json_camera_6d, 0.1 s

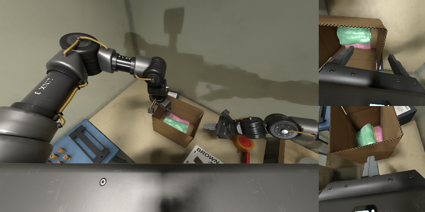R 269 119 611, -57 14 81, 50 -72 48, 0. L 12 16 636, 10 47 88, -76 -53 37, 100. Base. Head 0 56. Camera 784, 0 -56 -83
{"right": {"position": [0.269, 0.119, 0.611], "rotation": [-0.647, -0.681, -0.344, 0.501, -0.719, 0.481], "gripper": 0.000}, "left": {"position": [0.012, 0.016, 0.636], "rotation": [-0.638, 0.706, -0.306, -0.764, -0.532, 0.365], "gripper": 0.100}, "base": [0.000, 0.000, 0.000], "head": [0.001, 0.977]}

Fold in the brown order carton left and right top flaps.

{"right": {"position": [0.260, 0.114, 0.614], "rotation": [-0.646, -0.681, -0.343, 0.501, -0.719, 0.482], "gripper": 0.000}, "left": {"position": [0.013, 0.033, 0.660], "rotation": [-0.639, 0.705, -0.307, -0.764, -0.532, 0.365], "gripper": 0.100}, "base": [0.000, 0.000, 0.000], "head": [0.004, 0.978]}
